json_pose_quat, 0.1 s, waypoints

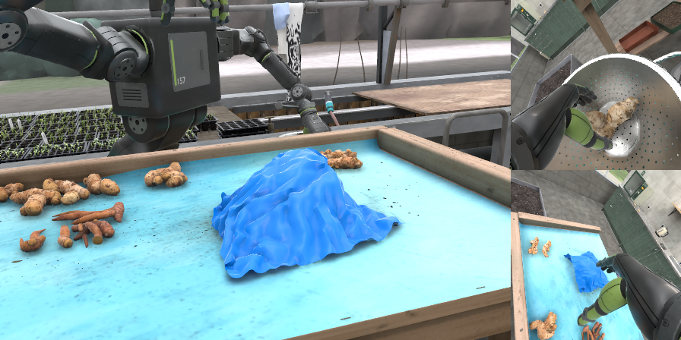R 377 -344 1199, 0 0 -100, 100 0 0, 96, tips 15 -12 123, 21 106 124, 4 106 125, -13 107 122, -28 104 102. L 282 409 750, 1 1 -100, -82 57 0, 85, tips 15 4 124, 21 -97 126, 4 -97 125, -13 -98 121, -27 -98 106. Camera 843 -971 1181, -48 82 -31, 87 49 -5
{"right": {"position": [0.377, -0.344, 1.199], "rotation": [0.001, -0.707, -0.707, 0.000], "gripper": 0.096, "thumb": [0.015, -0.012, 0.123], "index": [0.021, 0.106, 0.124], "middle": [0.004, 0.106, 0.125], "ring": [-0.013, 0.107, 0.122], "little": [-0.028, 0.104, 0.102]}, "left": {"position": [0.282, 0.409, 0.750], "rotation": [0.005, -0.462, 0.887, 0.003], "gripper": 0.085, "thumb": [0.015, 0.004, 0.124], "index": [0.021, -0.097, 0.126], "middle": [0.004, -0.097, 0.125], "ring": [-0.013, -0.098, 0.121], "little": [-0.027, -0.098, 0.106]}}

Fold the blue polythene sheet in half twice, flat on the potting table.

{"left": {"position": [0.283, 0.408, 0.769], "rotation": [0.002, -0.459, 0.889, -0.001], "thumb": [0.016, 0.004, 0.124], "index": [0.021, -0.098, 0.125], "ring": [-0.013, -0.097, 0.122], "little": [-0.028, -0.098, 0.105]}}
